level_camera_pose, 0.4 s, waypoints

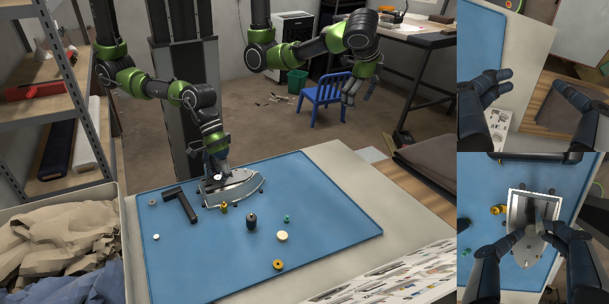R -52 539 619, 0 100 0, -57 0 82, 25, tips 0 -22 146, 12 21 147, -12 21 147. L 386 401 784, 0 100 0, 84 0 54, 60, tips 0 39 137, 12 -38 138, -12 -38 138. Base. Camera 1419, -2 59 81, 100 4 0
R487635405500600500443500582025t500500500i500500500m500500500 L597600446500600500584500554060t500500500i500500500m500500500 B500500500

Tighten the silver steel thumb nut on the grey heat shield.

R487634404500600500443500582025 Li500501500m500501500
